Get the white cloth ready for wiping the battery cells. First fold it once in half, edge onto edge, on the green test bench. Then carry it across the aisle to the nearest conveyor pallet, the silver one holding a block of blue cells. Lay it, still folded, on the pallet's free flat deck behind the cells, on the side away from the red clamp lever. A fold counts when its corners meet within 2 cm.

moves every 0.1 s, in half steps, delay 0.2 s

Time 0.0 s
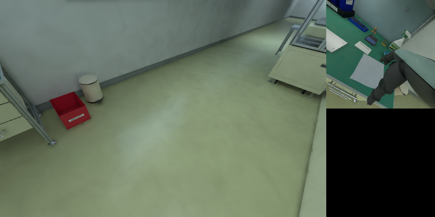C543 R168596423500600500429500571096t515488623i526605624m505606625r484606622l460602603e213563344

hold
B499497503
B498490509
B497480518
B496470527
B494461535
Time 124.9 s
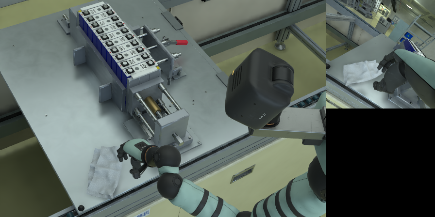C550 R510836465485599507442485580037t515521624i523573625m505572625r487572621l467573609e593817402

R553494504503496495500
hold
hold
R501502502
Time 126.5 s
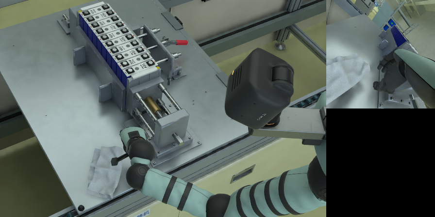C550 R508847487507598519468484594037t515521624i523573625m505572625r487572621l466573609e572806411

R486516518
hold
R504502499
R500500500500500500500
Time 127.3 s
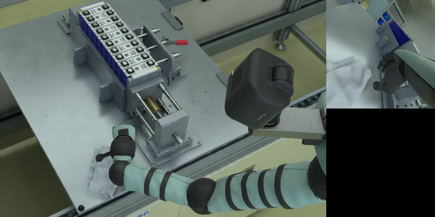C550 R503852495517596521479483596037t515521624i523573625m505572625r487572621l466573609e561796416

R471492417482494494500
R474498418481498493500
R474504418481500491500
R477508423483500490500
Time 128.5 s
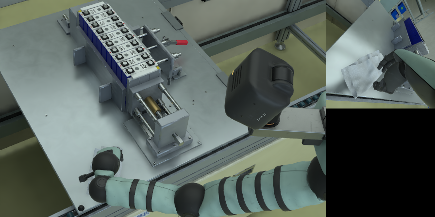C550 R493851468522598503472503596037t515521624i523573625m505572625r487572621l466573609e553790408

R481498569510468520500
R482500571508468521500
R481506569506468521500
R482510571506468521500
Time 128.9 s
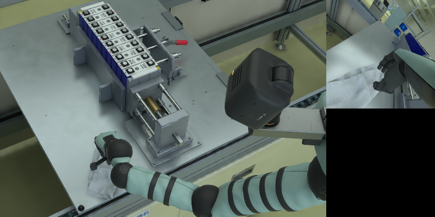C550 R488850484506599514452491587037t515521624i523573625m505572625r487572621l466573609e565800413

R482516571505468519500
R485518566505470517500
R490510540502480514500
hold
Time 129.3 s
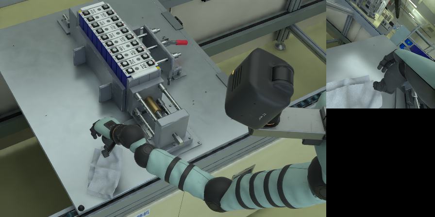C550 R483853500490598517434480572037t515521624i523573625m505572625r487572621l466573609e574803423

R499502498
hold
R501500502
hold
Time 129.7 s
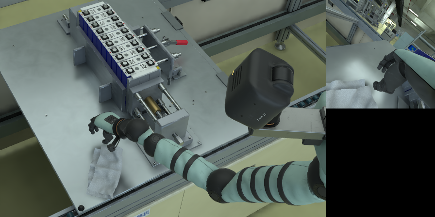C550 R482854504482597516429476566037t515521624i523573625m505572625r487572621l466573609e576802428

hold
hold
R500498500e500512500
Re499522498
Re501528498
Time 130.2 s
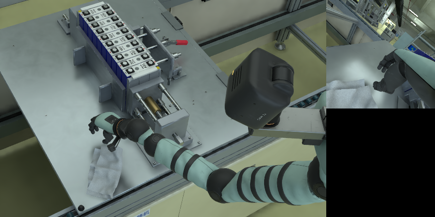C550 R482854505482597517429476566037t515521624i523573625m505572625r487572621l466573609e576802428

Re500528500
Re500532500
Re498536501
Re498538501
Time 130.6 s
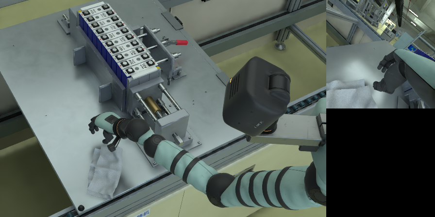C550 R482854505482597517429476566037t515521624i523573625m505572625r487572621l466573609e577808428

Re496538501
Re496538501
Re495536503
Re495534503
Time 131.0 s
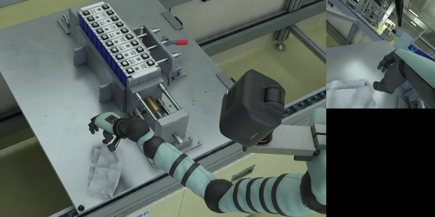C550 R482854505482597517429476566037t515521624i523573625m505572625r487572621l466573609e576816428

Re495534503
Re493534504
Re493530504
Re495524503
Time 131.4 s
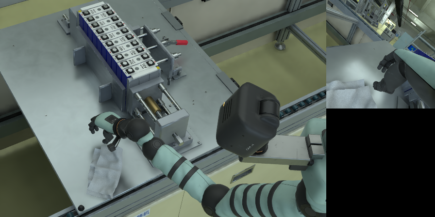C550 R482854505482597517429476566037t515521624i523573625m505572625r487572621l466573609e576824429

R500502500e495518503
Re497514503
hold
Re498506501
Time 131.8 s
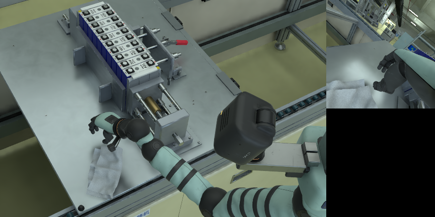C550 R482854505482597516429476566037t515521624i523573625m505572625r487572621l466573609e575830429

hold
hold
hold
hold
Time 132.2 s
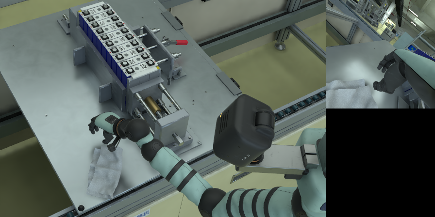C550 R482854505482597517429476566037t515521624i523573625m505572625r487572621l466573609e574831429

R498518501
R497534503
R499534502
R498526501
R500522500
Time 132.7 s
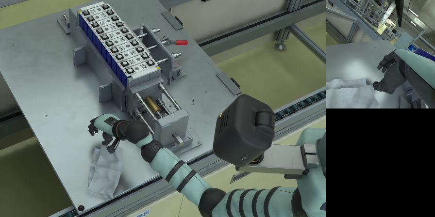C550 R482858505482597516429476566037t515521624i523573625m505572625r487572621l466573609e574831429

R500516500
hold
hold
hold
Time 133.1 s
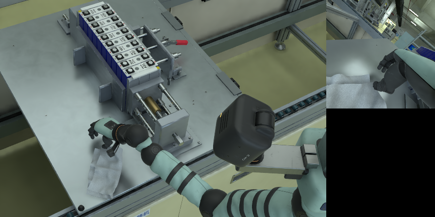C550 R481862505482597517429476566036t515521624i523573625m505572625r487572621l466573609e575832429

hold
R494504500
R487504499
R484504500t501499501
R484504500
R484504502
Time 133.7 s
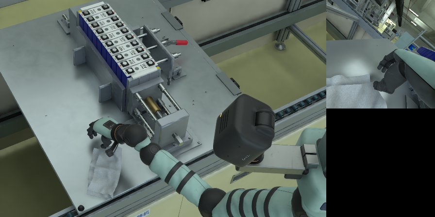C550 R480862505482597516429476566036t515522624i523573625m505572625r487572621l466573609e574831429

R486504502
R492504500
hold
hold
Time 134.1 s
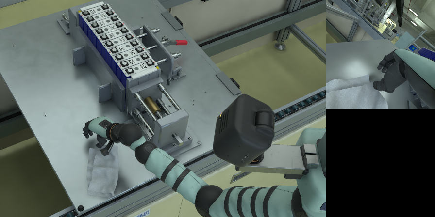C550 R476862506482597516429476566036t515522625i523573625m505572625r487572621l466573609e571829430

hold
R500492500
R502484499
R500486500
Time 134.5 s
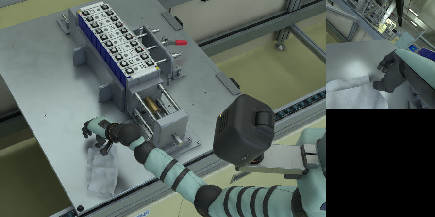C550 R476862506482597516429476566036t515522625i523573625m505572625r487572621l466573609e571828430

hold
R499498498
Rt499500499
R502498499499498498500t499499499i500501500m500501500r500502500l500502500
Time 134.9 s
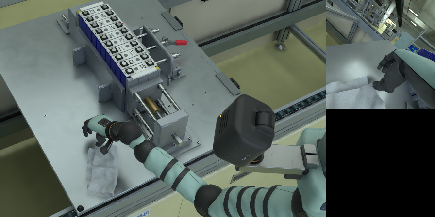C550 R476860506482597516429476566036t516521625i523573625m505572625r487572621l466573609e571828430

R510496497494486493500t500495500i500505500m500505500r500505500l499505500
R520490497491474490500t500494500i501505500m500506500r499506500l499506500
R527488499491470488500
R526490495490470486500t500498500
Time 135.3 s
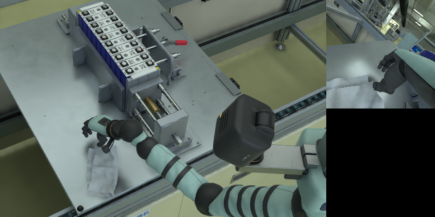C550 R477859505484598513424480561042t515518624i523576625m505576625r487576621l466576609e571828432

R525490493490468484500
R527490493491468484500
R528490495491468484500
R525492491491470484500
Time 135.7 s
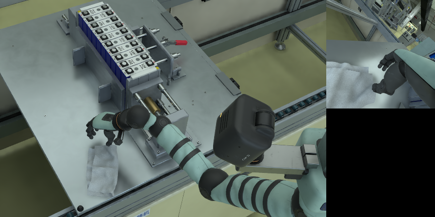C550 R483857503493600504410492542048t515515624i523578625m505579625r486579621l465579609e574823442

R515492496495482491500
hold
hold
hold
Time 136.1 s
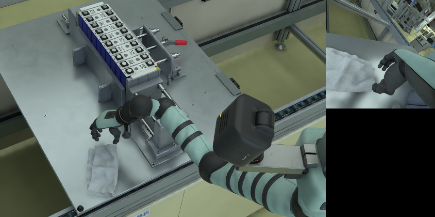C550 R488855502502600500404502527048t515515624i523578625m505579625r486579621l465579609e573815451

R501500502
hold
hold
R500500500
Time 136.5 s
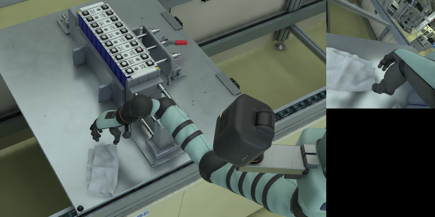C550 R488855502502600500404502527048t515515624i523578625m505579625r486579621l465579609e573814452

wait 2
R498514501500498500500
R496528501500496500500
R498528499500496500500
R498524499
R498520501
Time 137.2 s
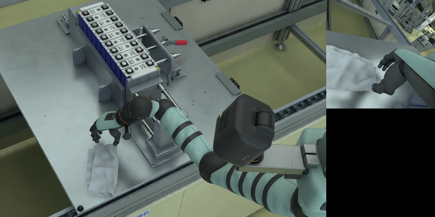C550 R488858502502600500403502525048t515515624i523578625m505579625r486579621l465579609e573815451

R500516500
R500512500
R500510500
hold
